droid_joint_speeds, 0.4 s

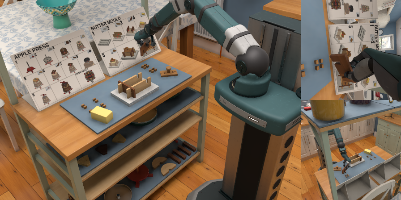R joints 95 61 67 4 -49, -24 -767 154, -48 -30 -83, 52 -85 0, 5, tips 15 34 124, 21 54 126, 4 55 125. Torso joints 706. Base. Camera 938 582 961, -48 -65 -59, -79 61 -4

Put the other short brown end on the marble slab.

[0.00, 0.00, 0.00, 0.00, 0.00, 1.00, 0.000, 0.000, 0.000, 0.000, 0.000, 0.000, 0.000, 0.000, 0.000, 0.000, -0.282, -0.019, 0.354]
